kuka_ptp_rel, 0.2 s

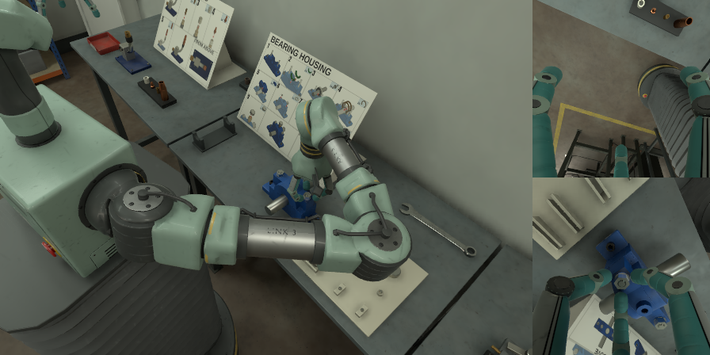R joints 78 59 -72 120 -135 124 96, 418 -295 97, 0 0 -100, -19 98 0, 27, tips 0 -22 146, 19 11 147, -19 10 146. L joints 155 70 -132 81 -135 149 -104, 379 555 324, 0 0 -100, 65 -76 0, 142, tips 0 82 147, 71 -41 147, -71 -41 147. Torso joints 355. Base. Camera -93 -565 792, 52 41 -75, 62 -78 0

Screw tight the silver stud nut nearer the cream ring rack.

R: PTP_REL {A1 2.90, A2 0.36, A3 -3.67, A4 0.05, A5 2.43, A6 -2.84, A7 -21.29}
R: GRIP(27.6)
